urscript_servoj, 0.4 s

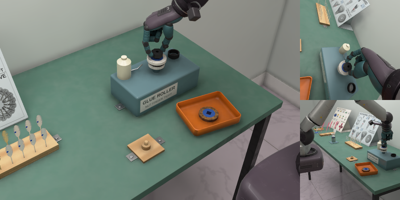R joints 20 41 22 87 29 38 -80, 614 62 145, -1 0 -100, 58 81 0, 7, tips 0 31 124, 28 62 125, 7 45 70, -10 42 61, -22 41 55. Torso joints 630. Camera -166 581 791, 63 -41 -66, -51 -86 4
servoj([0.3431, 0.7072, 0.3803, 1.5258, 0.5104, 0.6656, -1.4009])
rq_move(236)
set_thumb([0.000, 0.031, 0.124])
set_index([0.028, 0.062, 0.125])
set_middle([0.007, 0.045, 0.070])
set_ring([-0.010, 0.042, 0.061])
set_little([-0.022, 0.041, 0.055])
set_torso([0.630])

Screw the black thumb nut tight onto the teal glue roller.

servoj([0.3431, 0.7037, 0.3792, 1.5287, 0.5102, 0.6620, -1.3985])
rq_move(255)
set_thumb([0.019, 0.040, 0.121])
set_index([0.017, 0.052, 0.121])
set_middle([0.007, 0.045, 0.069])
set_little([-0.022, 0.041, 0.056])
